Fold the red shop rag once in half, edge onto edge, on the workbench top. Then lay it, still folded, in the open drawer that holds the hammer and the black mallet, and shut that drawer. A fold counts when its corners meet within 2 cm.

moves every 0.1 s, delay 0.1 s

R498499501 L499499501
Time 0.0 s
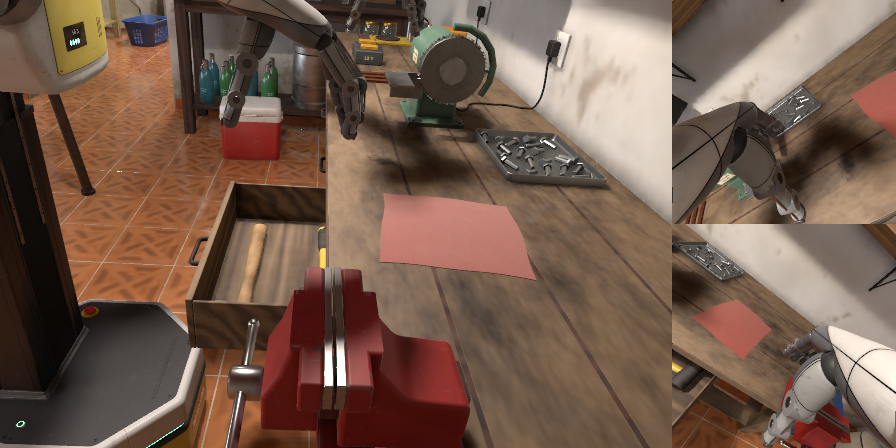C530 R486543375500600500600500502104t509490633i525612635m507613635r489613631e385513330 L521537498500600500400500497104t509510633i525388635m506387635r489387631e462497579

L499500500
L498502497497500500500
L496505492494499500500e501505500
L494509486490499501500e501505500
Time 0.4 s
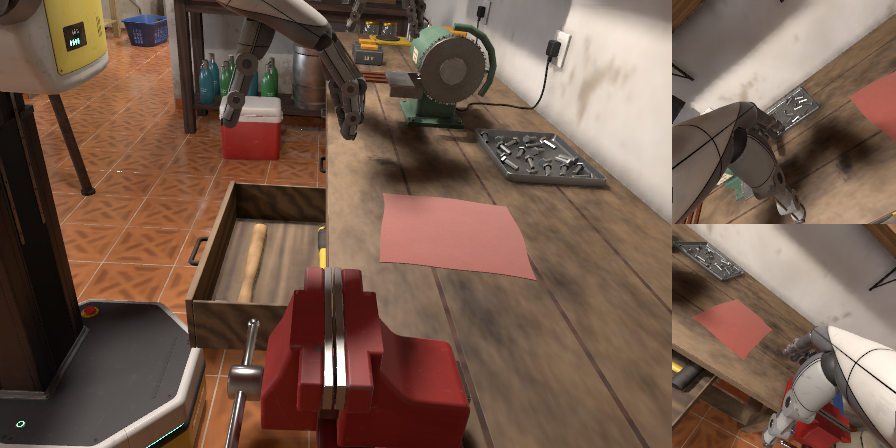C530 R486543375500600500600500502104t509490633i525612635m507613635r489613631e385513330 L520538496500600496400499497104t509510633i525388635m506387635r489387631e462498579

L492513479486498502500e501508501
L490516473481497503500e501512502
L486518468477497505500e501516503
L481518464473495508500e500518505
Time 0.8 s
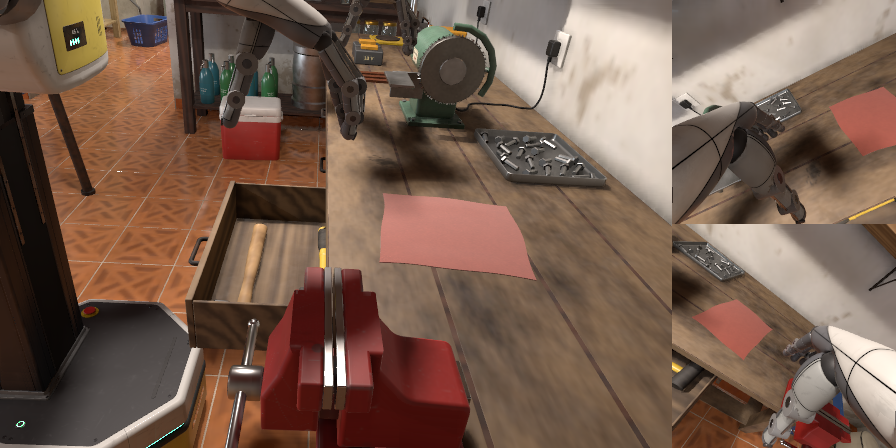C530 R486543375500600500600500502104t509490633i525612635m507613635r489613631e385513330 L517544485495597475400494495104t509510633i525388635m506387635r489387631e463501579

L476517460469493511500e500518504
L471514458465492515500e499521506
L467511458462490520500e499525506
Re501499500 L465505459460488525500e498525506
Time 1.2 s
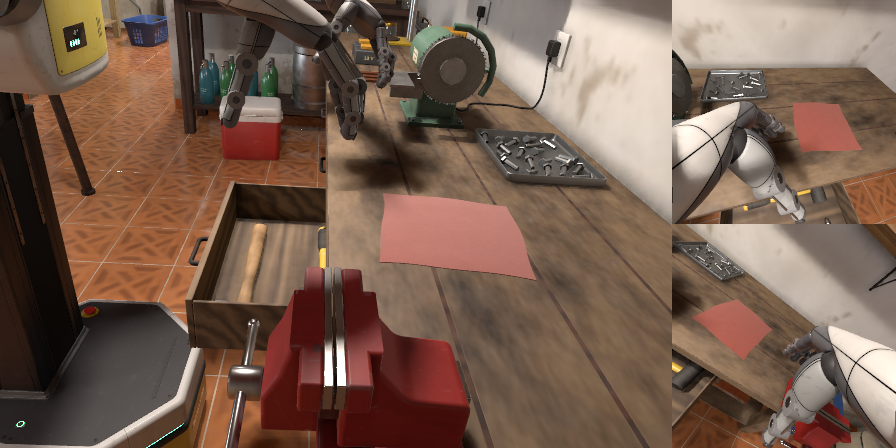C530 R486543375500600500600500502104t509490633i525612635m507613635r489613631e385513330 L503550463480567429407465492104t509510633i525388635m506387635r489387631e462510582

L463500463458486531500e497527507
L464495469456485537500e496529507
L467490476456484542500e495528508
L472487485456483547500e494531507
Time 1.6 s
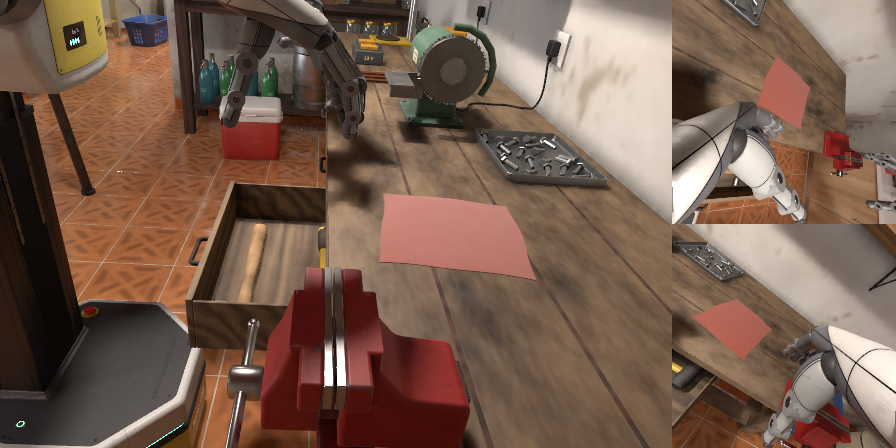C530 R486543375500600500600500502104t509490633i525612635m507613635r489613631e385513330 L489547449479511403434425506104t509510633i525388635m506387635r489387631e462518584

L478485494456483552500e492533509
L485487503456483556500e491535508
L492490510456484559500e491536505
L497493515455485560500e490540503
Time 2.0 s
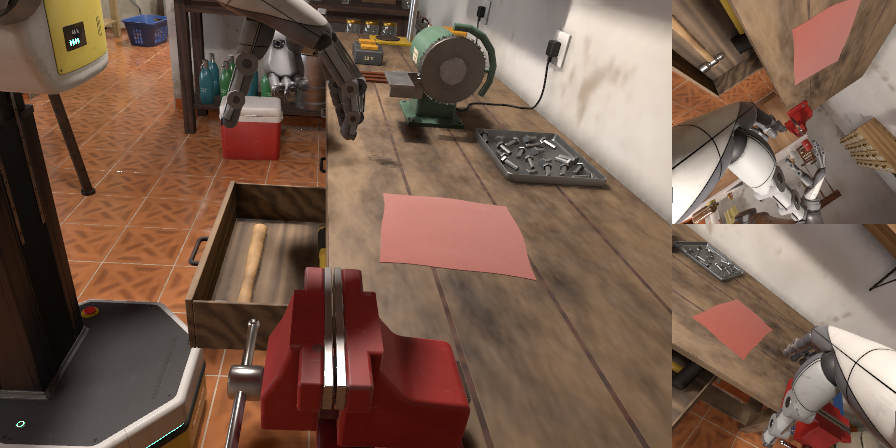C530 R486543375500600500600500502104t509490633i525612635m507613635r489613631e385513330 L483538448524451416500413550104t509510633i525388635m506387635r489387631e459528587

L500495517454486560500e491538500
L504499519455488560500e493532497
L505505520455489558500e494528496
L505513521455488555500e495526494
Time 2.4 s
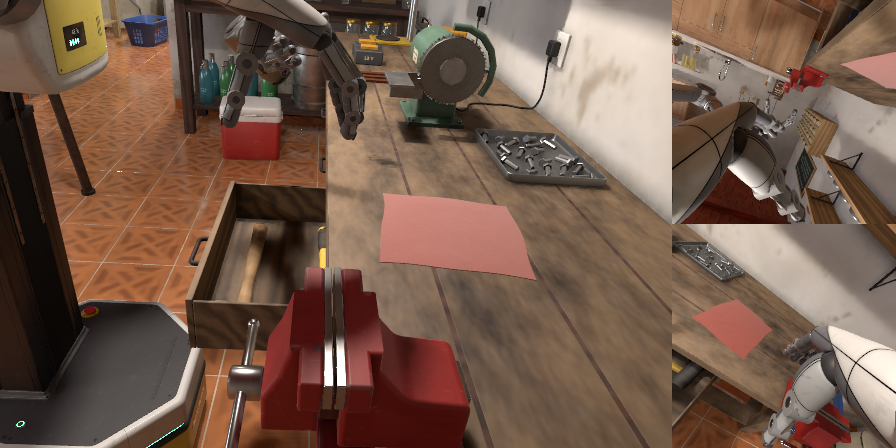C530 R486543375500600500600500502104t509490633i525612635m507613635r489613631e385513330 L488537457583463457539482590104t509510633i525388635m506387635r489387631e456541588

L504520522457487551500e495524493
L502525523459486547500e495522493
L499528523461485543500e495521493
L496529522464484538500e496519493
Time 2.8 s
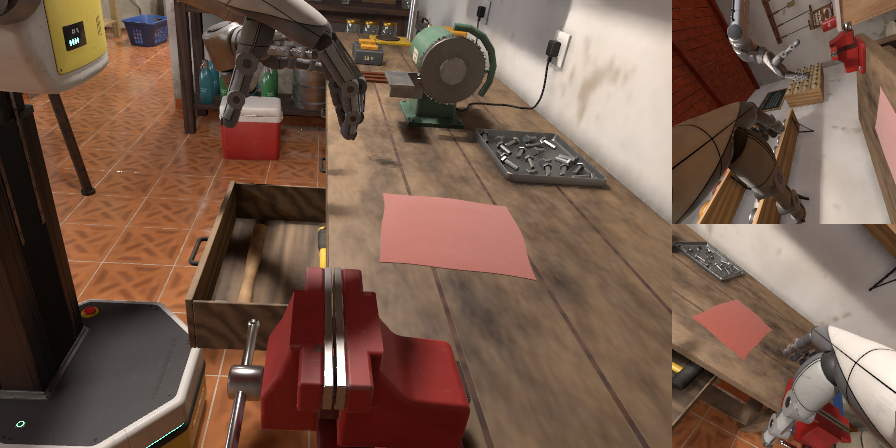C530 R486543375500600500600500502104t509490633i525612635m507613635r489613631e385513330 L491551469595526482498562578104t509510633i525388635m506387635r489387631e453552585

L494530522468483533500e496517493
L491529521472483529500e496515494
L490526519475483525500e496514494
L489524517479484521500e497513494
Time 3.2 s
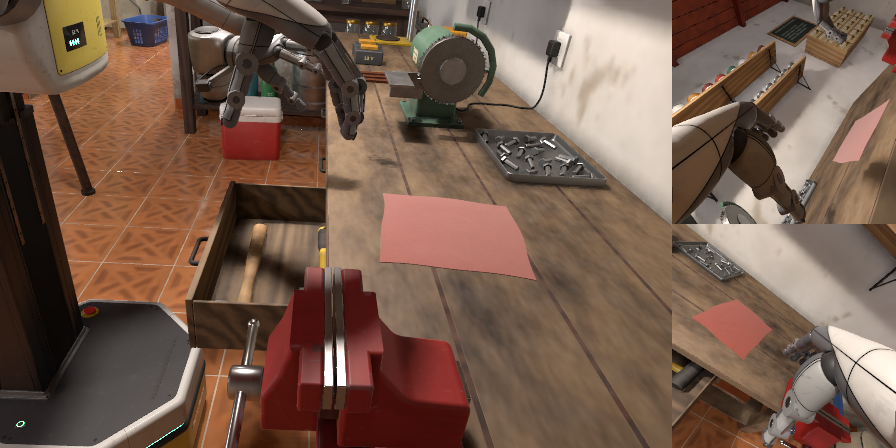C530 R486543375500600500600500502104t509490633i525612635m507613635r489613631e385513330 L488565478578561484449576541104t509510633i525388635m506387635r489387631e451559584

L489521515482485517500e498510494
L490517513486487514500e498509495
L492512511490490510500e498506496
L493509509493492507500e499504497
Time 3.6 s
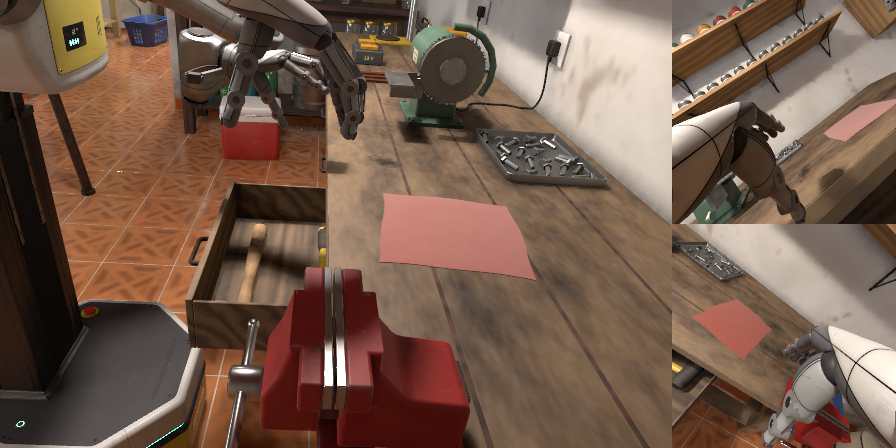C530 R486543375500600500600500502104t509490633i525612635m507613635r489613631e385513330 L484574484565574483428568515104t509510633i525388635m506387635r489387631e449563582

L495505506496495505500e500502497
L497502503498497502500e501501498
hold
hold
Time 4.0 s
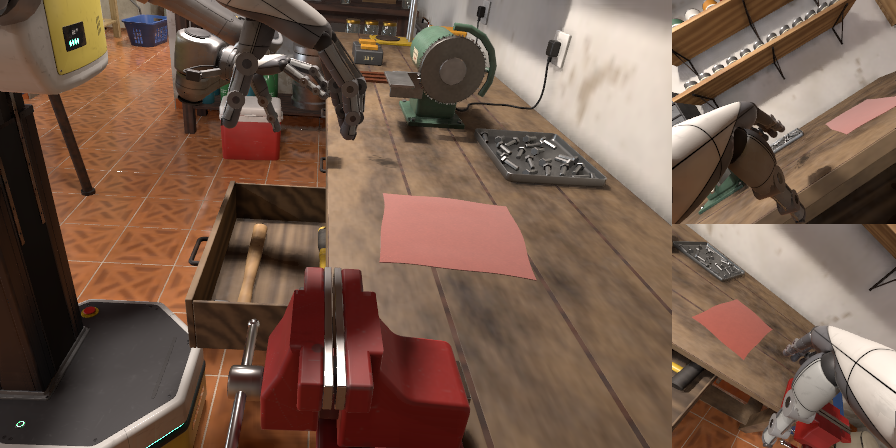C530 R486543375500600500600500502104t509490633i525612635m507613635r489613631e385513330 L483576485563576483424565508104t509510633i525388635m506387635r489387631e449563582

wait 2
L498499501
hold
L498499501
hold
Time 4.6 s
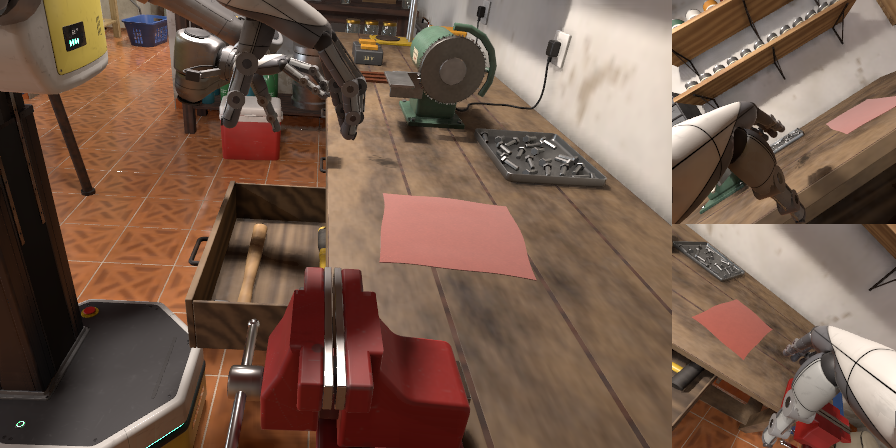C530 R486543375500600500600500502104t509490633i525612635m507613635r489613631e385513330 L483576485563576483424565508104t509510633i525388635m506387635r489387631e449563582

hold
L499499501
Li499500500m500502500
Li497500500m499521498r499511501
Li494500500m499547484r499545493
Li493500500m500557458r500562468
Lm501539455r501551444
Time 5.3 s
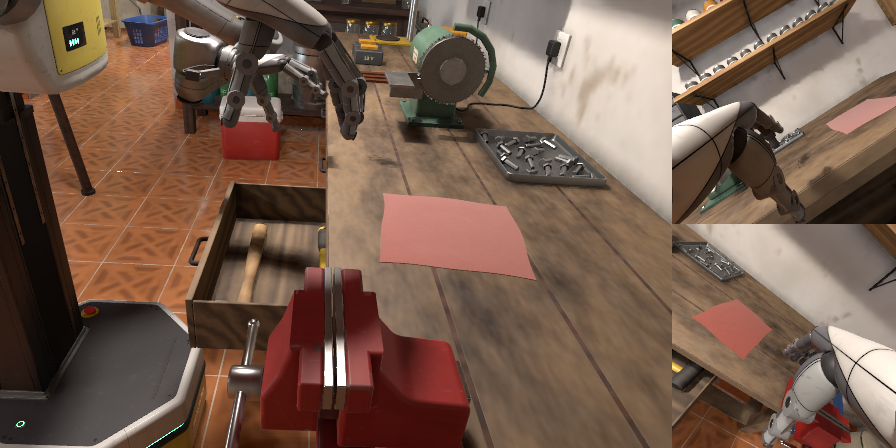C530 R486543375500600500600500502104t509490633i525612635m507613635r489613631e385513330 L483575485563576483424565508081t509510633i519388634m505438615r487435620e449563582

Lm501515469r502522452
hold
Lm500501493r500500492
hold
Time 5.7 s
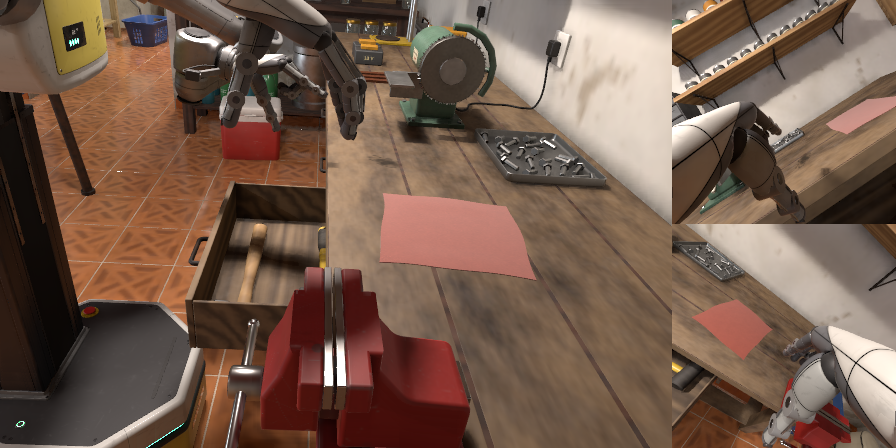C530 R486543375500600500600500502104t509490633i525612635m507613635r489613631e385513330 L483575485563576483424565508073t509510633i517389635m506453583r489457572e449563582

Ri499500500m500498500
Ri497500500m499479498r500489501
Ri494500500m498453484r499455493
Ri493500500m500443458r499438468
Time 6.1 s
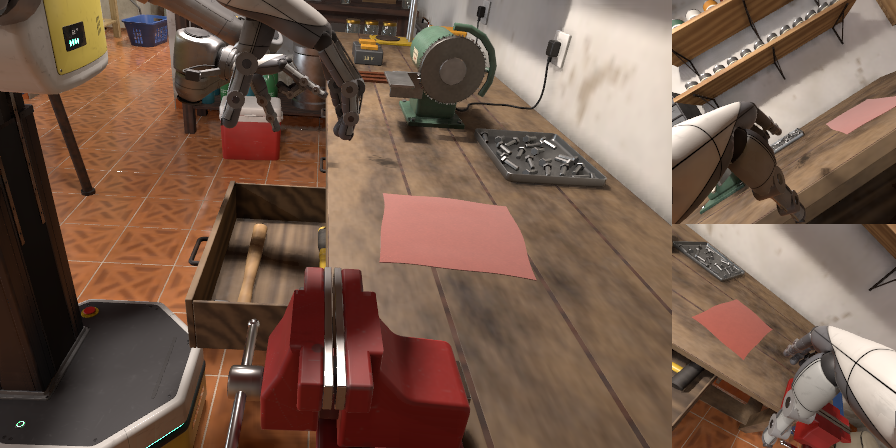C530 R486543375500600500600500502093t509490633i521612635m505586631r488593632e385513330 L483575485563576483424565508072t509510633i517389635m506453580r489457571e449563582

Rm501461455r500449443
Rm502485469r500478451
Rr501496479
Rm500499493r501500494
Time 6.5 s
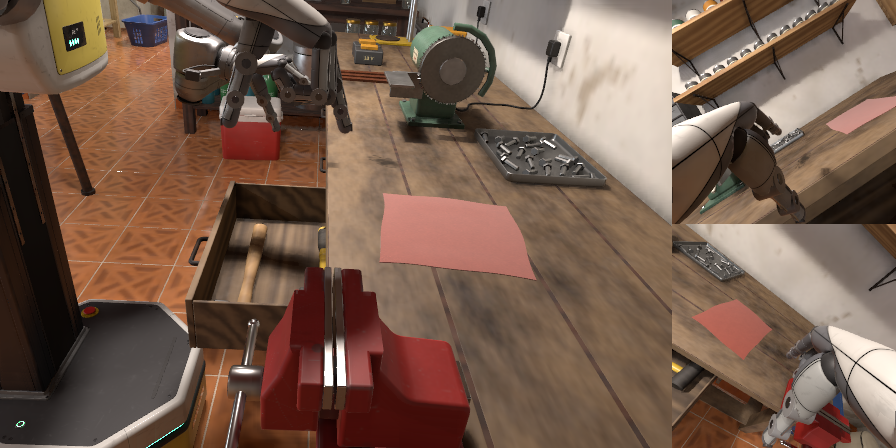C530 R486543375500600500600500502073t509490633i517611635m507547585r488543574e385513330 L483575485563576483424565508072t509510633i517389635m506453580r489457571e449563582

Rt500502501i499500500r501501497
R509503508500498500500t500501500i500501499m500500497e513503502
R525511519500495499500i500501500e533517506
R537516527500493499500e549533512
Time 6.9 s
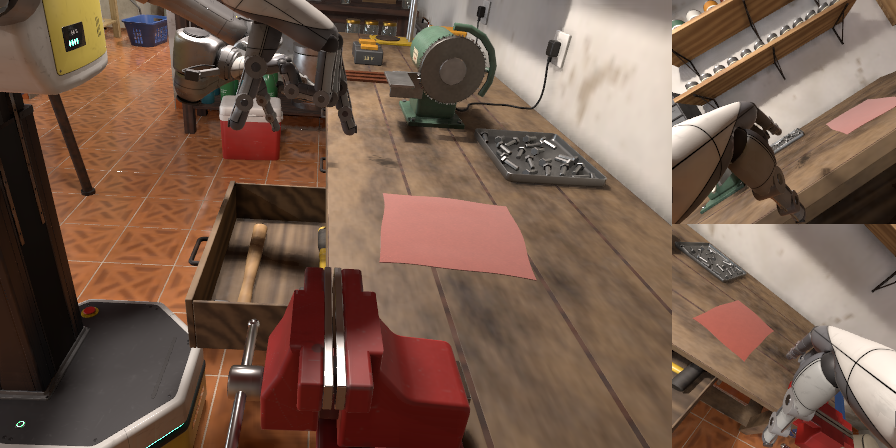C530 R491545378500600500600500505071t509491633i516609635m507547580r489544571e392516331 L483575485563576483424565508072t509510633i517389635m506453580r489457571e449564582

R540518530500493499500
R539518531500492499500
R537517531500492498500t500501500i500499500
R537517530500493498500t500501501
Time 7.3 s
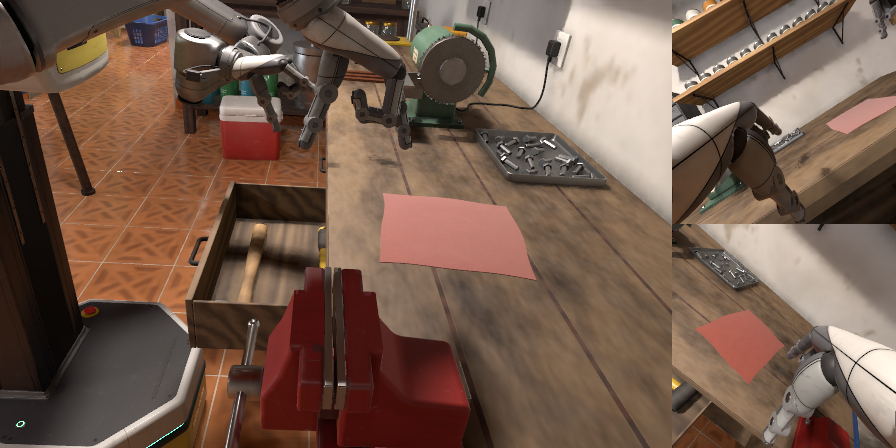C530 R507552388500600500599500515072t509491633i516611635m507547580r489544571e408527336 L483576485563576483424565508072t509510633i517389635m506453580r489457571e449563582

R538519529500493498500t500499500i500499500
R537522529500491498500t500500501i500499500
R535524530500490499500i500499501
R533527529500490499500t501502500
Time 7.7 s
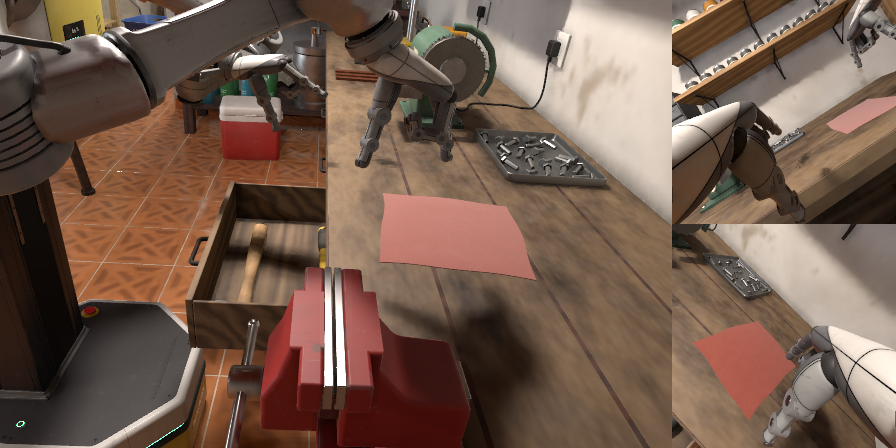C530 R524561399501600500596499527071t509491633i517609635m507547580r489544571e425537346 L483576485563576483424565508072t509510633i517389635m506453580r489457571e449563582

R531529529500488498500t500502501i500495502
R530531528500488498500t500508502i500488502m500500498r500500498
R529532527500488499500t500501500i500499500m500501500r500499500
R521524520500491499500i500504499m500500501r500500501
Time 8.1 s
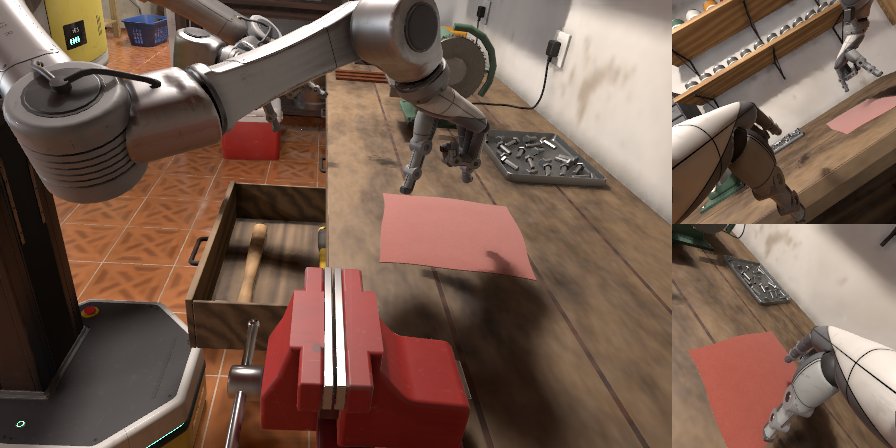C530 R540576411501600500589499546062t510496635i517601637m507547579r489543570e441545361 L483575485563576483424565508072t509510633i517389635m506453580r489457571e449563581

R509510510t500498499m500500501
hold
Rt500503501i500495501m500500499
Rt500500499i500501500m500499500
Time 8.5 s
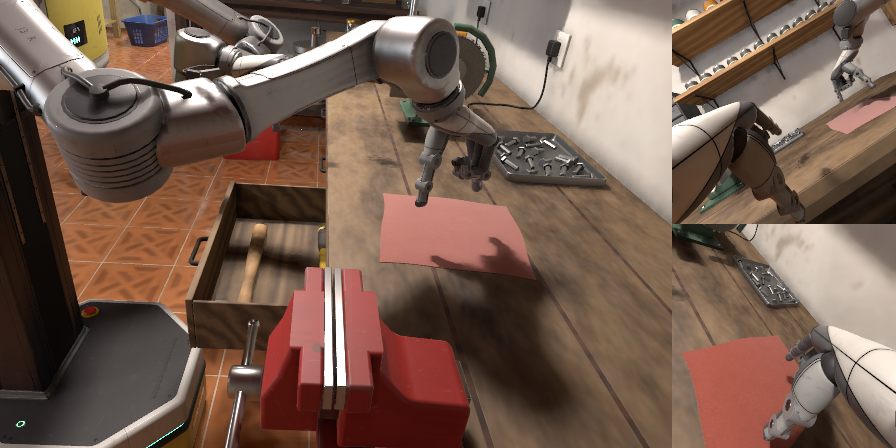C530 R543579414502600500587499549066t509495634i516607636m507547580r489544572e443546364 L483575485563576483424565508072t509510633i517389635m506453580r489457571e449563581

Rt500500499m500499500
Rt500499499i500502499m500500501
R499498502t500499500m500501500
hold
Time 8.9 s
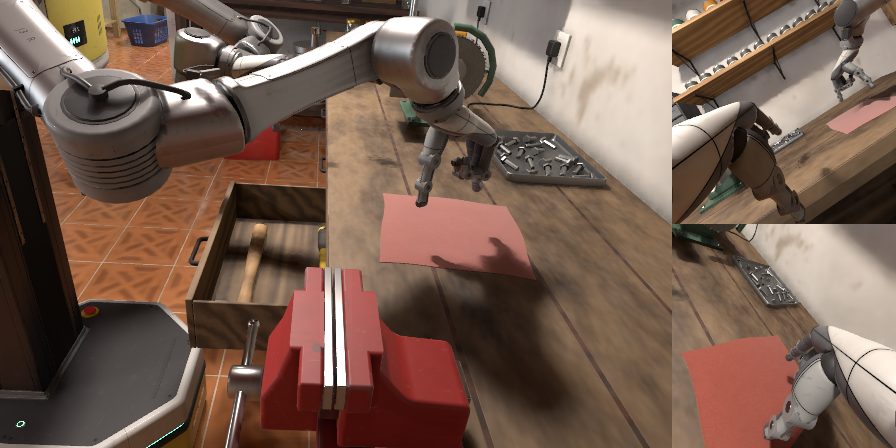C530 R543579414502600500587498548065t510495633i516606636m507547580r489544572e443546364 L483576485563576483424565508072t509510633i517389635m506453580r489457571e449563581

Ri500501500
hold
hold
R505514508
R510528514
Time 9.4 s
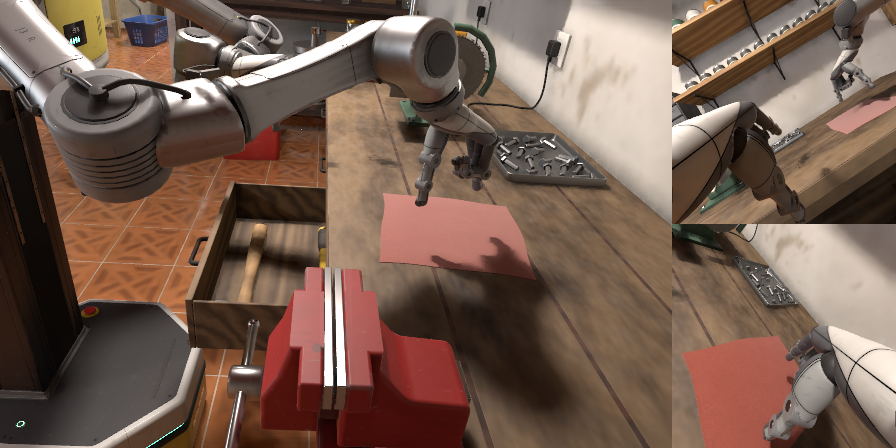C530 R544581415502600500587498548066t510495634i516607636m507547580r489544572e443547365 L483575485563576483424565508072t509510633i517389635m506453580r489457571e449563581

R509530512
R504524507
R500519503
R499516501
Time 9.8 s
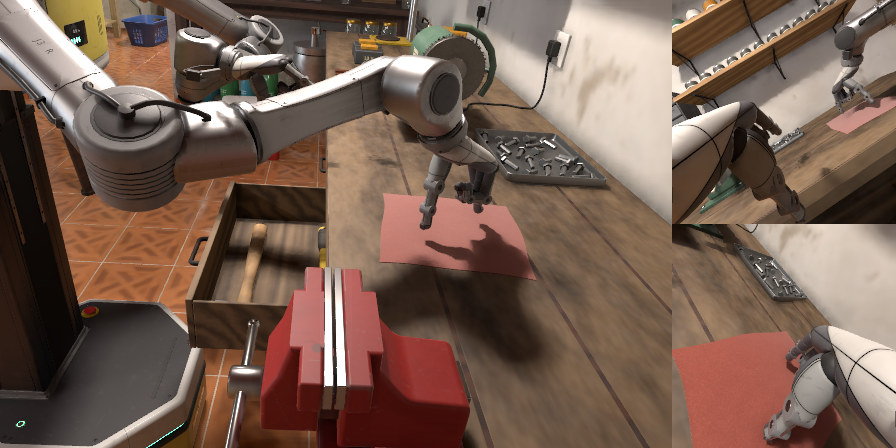C530 R547592418501600500587499548066t510495634i516607636m507547580r489544572e445552369 L483576485563576483424565508072t509510633i517389635m506453580r489457571e449563581

R499509500
R498503502
R491500510
R484500518500499500500
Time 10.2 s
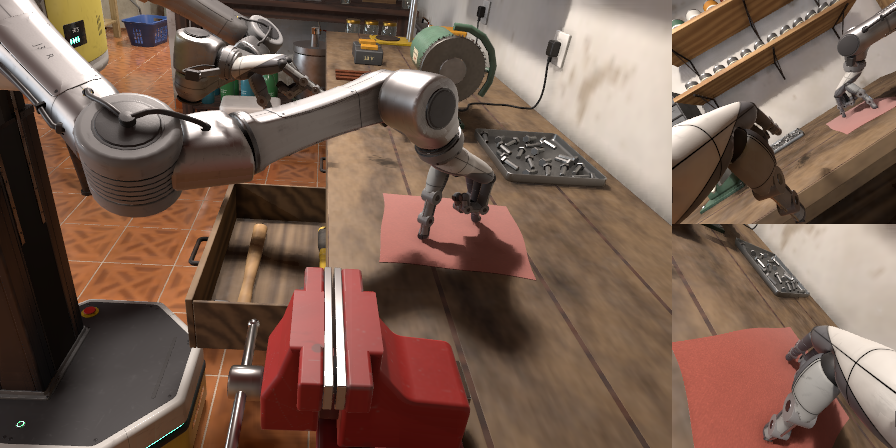C530 R546595418502600500588498548066t509495634i516607636m507547580r489544572e444554370 L483575485563576483424565508072t509510633i517389635m506453580r489457571e449563581

R481500522500498500500
R480500523501498500500
R481500523501498500500
R481500523500497500500
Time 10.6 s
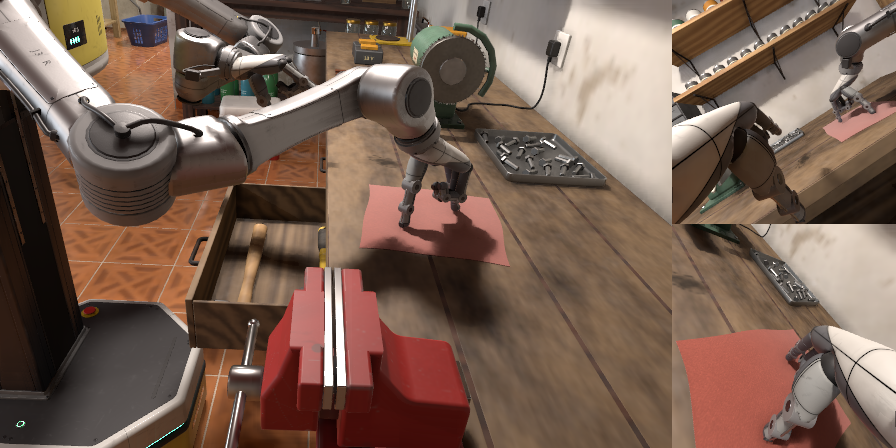C530 R539595428502600500586498551067t509494634i516607636m507547580r489544572e442557369 L483575485563576483424565508072t509510633i517389635m506453580r489457571e449563581

R480500523
R480500523501498500500
R480500523501498500500
R480500523500498500500t500501501
